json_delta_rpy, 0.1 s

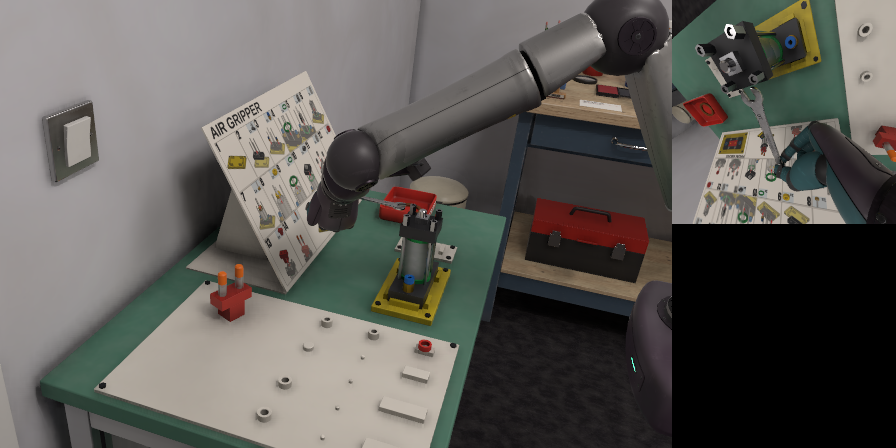R 645 -36 154, 52 -85 -10, -7 7 -100, 0, tips 16 42 124, 16 54 125, 6 45 63, -10 43 56, -22 42 51. Base. Camera 344 881 588, 27 -85 -46, -94 -33 6

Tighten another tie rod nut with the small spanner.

{"arm": {"position": {"x": 0.0, "y": 9.0, "z": 0.2}, "rotation": {"roll": 0.0, "pitch": 0.0, "yaw": 4.0}}}
